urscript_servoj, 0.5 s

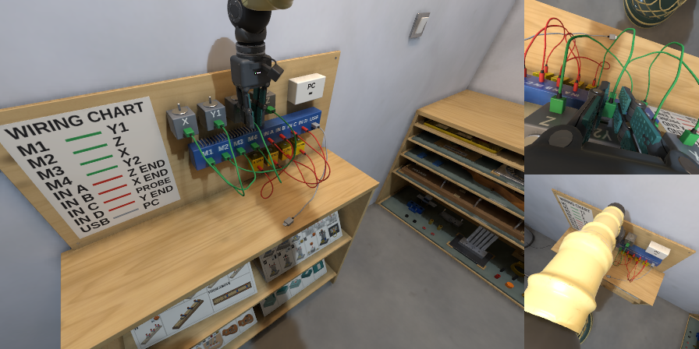R joints 151 10 13 96 -17 -58 16, 763 -194 1109, 0 0 -100, 0 100 0, 19. Torso joints 585. Camera 277 96 1387, 64 -42 -64, -55 -84 1
servoj([2.6349, 0.1681, 0.2230, 1.6759, -0.3028, -1.0155, 0.2851])
rq_move(212)
set_torso([0.585])

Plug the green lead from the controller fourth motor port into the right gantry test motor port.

servoj([2.6250, 0.1692, 0.2248, 1.6608, -0.3010, -1.0178, 0.2810])
rq_move(234)
